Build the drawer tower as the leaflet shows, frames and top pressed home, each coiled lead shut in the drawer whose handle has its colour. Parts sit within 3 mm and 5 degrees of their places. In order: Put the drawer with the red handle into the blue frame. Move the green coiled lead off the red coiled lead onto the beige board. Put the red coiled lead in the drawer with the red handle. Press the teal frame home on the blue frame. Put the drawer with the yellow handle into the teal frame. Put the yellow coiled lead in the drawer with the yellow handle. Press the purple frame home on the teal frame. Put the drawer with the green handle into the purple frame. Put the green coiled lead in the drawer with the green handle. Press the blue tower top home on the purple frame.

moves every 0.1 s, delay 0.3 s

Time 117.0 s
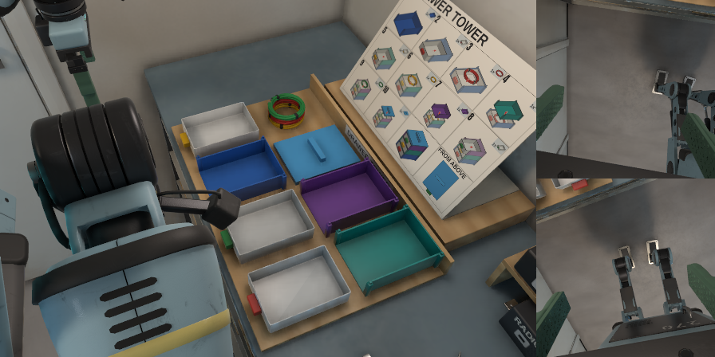C550 R472616304500600501529501404110e491597239 L428626403500600500529500404110e354594399

hold
B500500496
B500500486
B500500472
B500500458
B500500447
B500500438
B500500432
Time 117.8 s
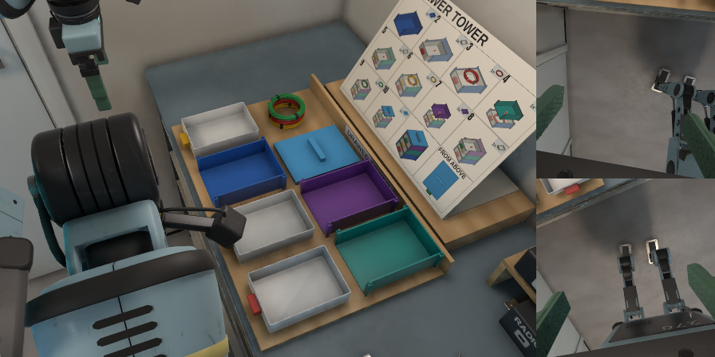C550 R474616298500600501521501402110e488597231 L438626400500600500521500402110e365594401

B500500429
B500500429
B500500431
B500500437
B500500446
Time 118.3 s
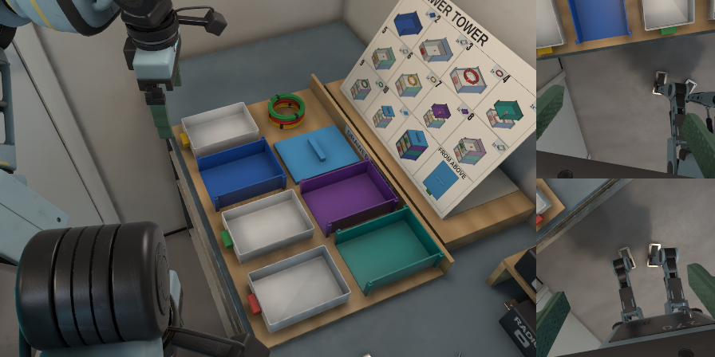C550 R479616272500600501493501400110e475597206 L473626380500600500493500400110e400594402

B500500456
B500500468
B500500481
hold
hold
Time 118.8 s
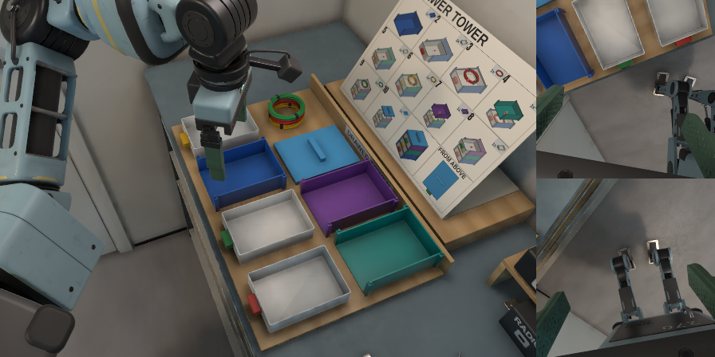C550 R477616256500600501475501403110e461597190 L491626363500600501475501403110e425594398

hold
hold
hold
L505512494500494500460
L510527487500488500460
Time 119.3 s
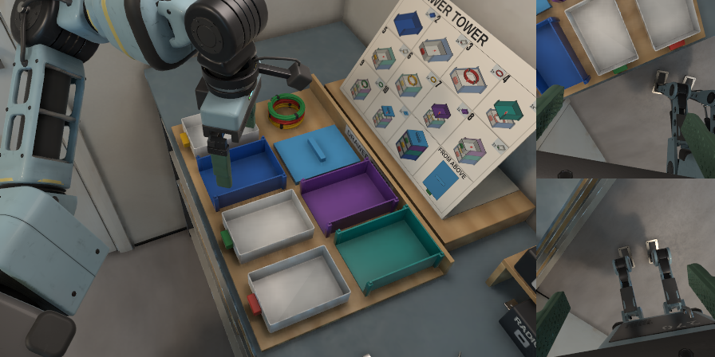C550 R477616255500600501475501403110e460597189 L491626363500600500475500403110e426594397

L515540481500485500460
L519549477500483500500
L520554476500482500500
L520555476500483500500
L519555476499483499500
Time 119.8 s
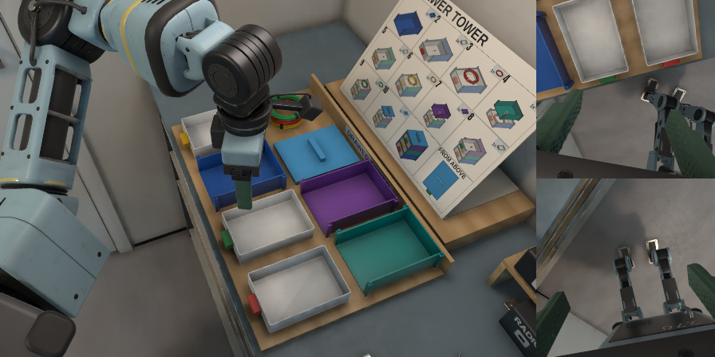C550 R477616255500600501475501403110e460597189 L498645353500600501500501400067e432593396

L517553476499483499500
L515550479500484499500
L513544483500486499500e532497482
L509532488499491499500e523499487
L505522493499495499500
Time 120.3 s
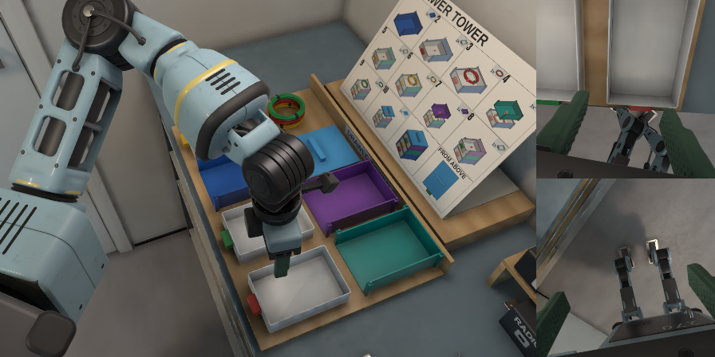C550 R477616255500600500475501403110e460597190 L506672342499600501529501404067e451591388

L502511498
L500503500500499500500
L500500500
hold
L500501500
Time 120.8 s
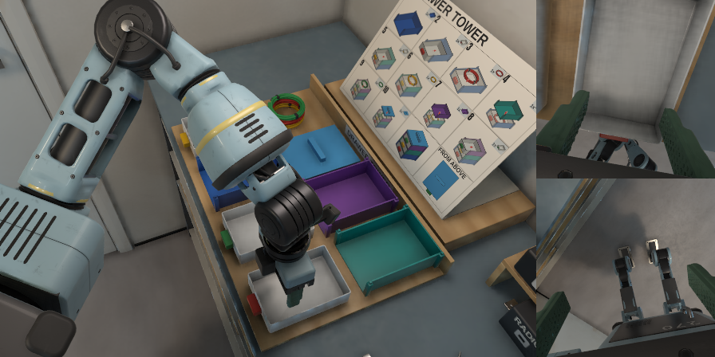C550 R477616255500600501475501403110e460597189 L509683338500600500538501408067e459591384

L500508500
L500515500
L500516500
L500515500500500499500
L500512500
L500508499499500500540
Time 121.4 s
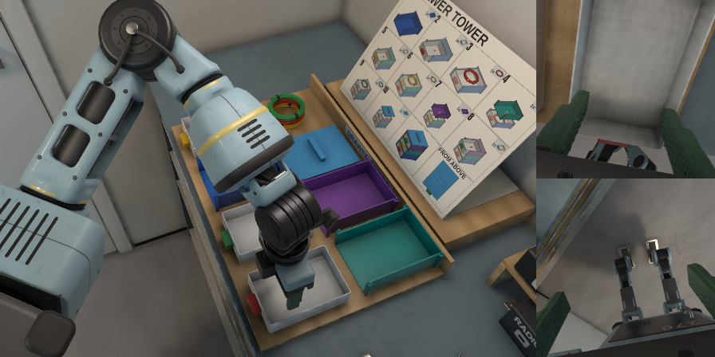C550 R477616255500600501475501403110e460597189 L509688338500600500538501408067e461593383

L500503499500500500540
L500500500500500500540
L500498500500500500530
L500497500
L500492500
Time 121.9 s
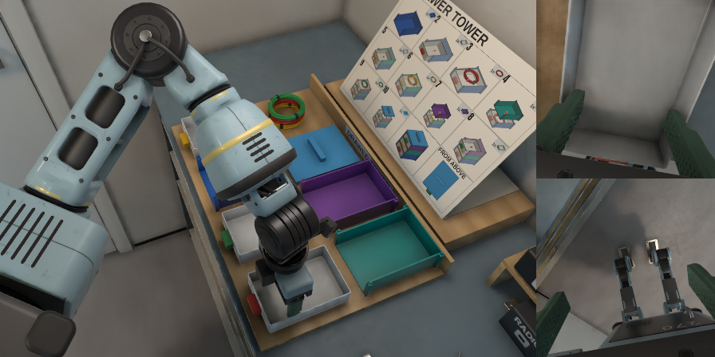C550 R477616255500600501475501403110e460597189 L509692338500600500538500408081e463594383

L500486500
L500479500
L500476500
L500478500
L500483500
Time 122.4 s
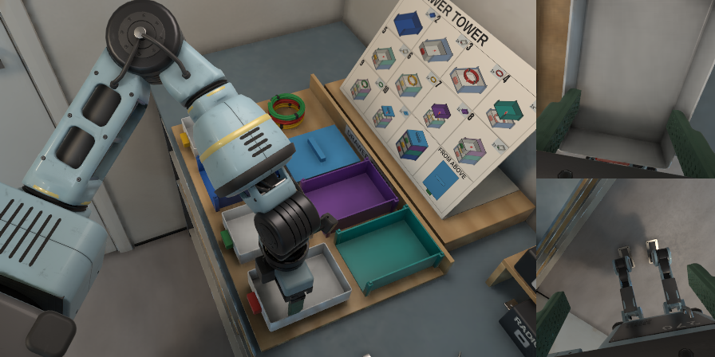C550 R477616255500600501475501403110e460597189 L509685338500600500538500408081e460592384

L500491500
hold
hold
hold
hold
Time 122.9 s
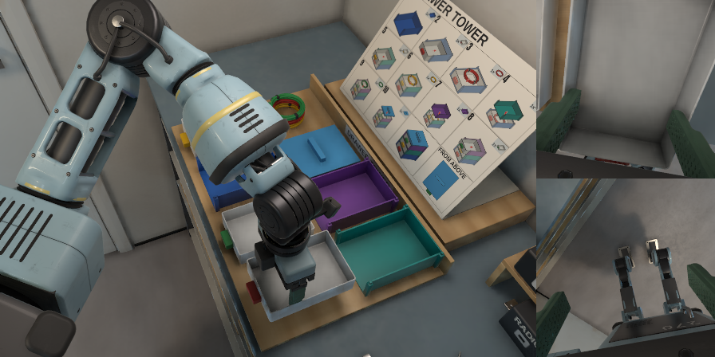C550 R477616255500600501475501403110e460597189 L509678338500600500538500408081e457591385

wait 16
L497493509
L492487520499500499500
L484486533e462501518
L478488544499501499500e453497515
L476490549498501500500e449500515
L476492551498500500500e450503511
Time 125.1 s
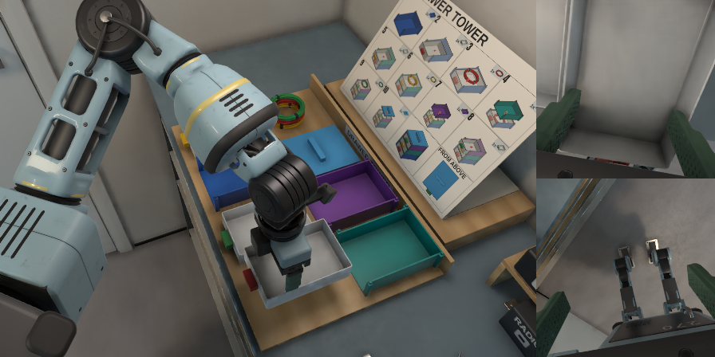C550 R477616255500600501475501403110e460597189 L505674347501600499538499408081e447592391

L475494553e452502506
L474496553500500500500e456500502
L475496554499500499500e458506502
L476498554e464508502
L477501552499500500500
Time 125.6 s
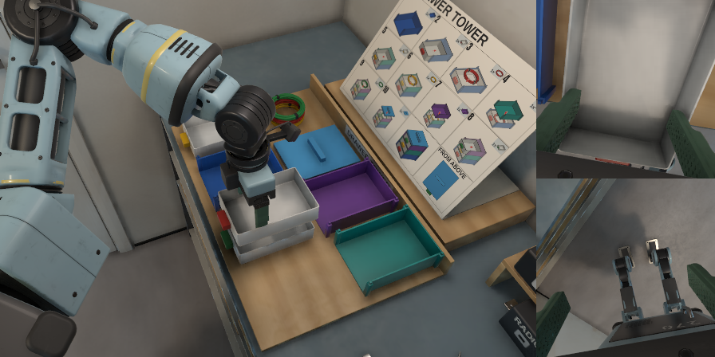C550 R477616255500600501475501403110e460597189 L491670378502600495537494407081e420593397

L479504548
L483508537500500500500
L488511525500500500500
L494513513
L498513504
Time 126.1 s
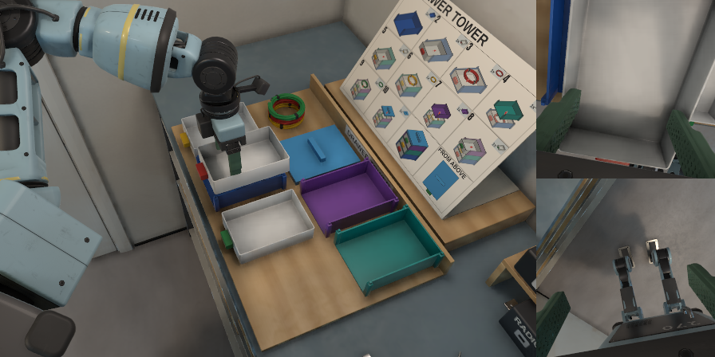C550 R477616255500600501475501403110e460597189 L481672402503600492537491408081e405597398

L500508500
hold
hold
hold
hold
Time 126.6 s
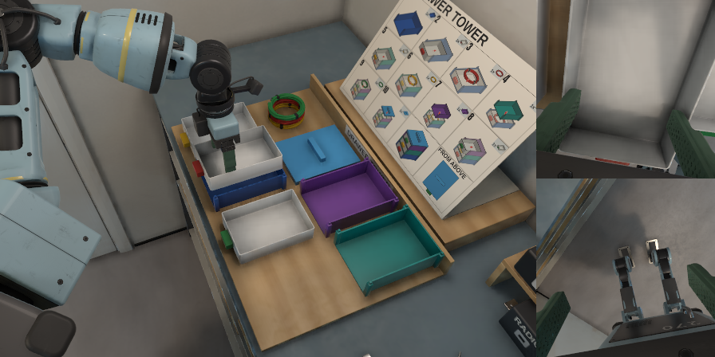C550 R477616255500600501475501403110e460597189 L480677404503600492537492408081e405599398

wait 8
L499504500500500499500
L499507501
L499508501
L500508500
L500506501501500500500
L499504502
